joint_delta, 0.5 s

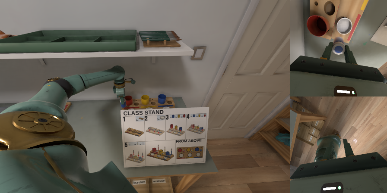R joints 40 59 -49 127 102 -119 97, 361 -270 143, 5 0 -100, 0 -100 0, 30. L joints 48 71 -49 79 108 -100 -6, 435 545 137, 0 0 -100, -64 -77 0, 37. Torso joints 381. Base. Head 41 39. Camera 116 57 629, 58 51 -63, 66 -75 0

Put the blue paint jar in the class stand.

R499500501499500501498500 L501500500500500499501495 B561443501
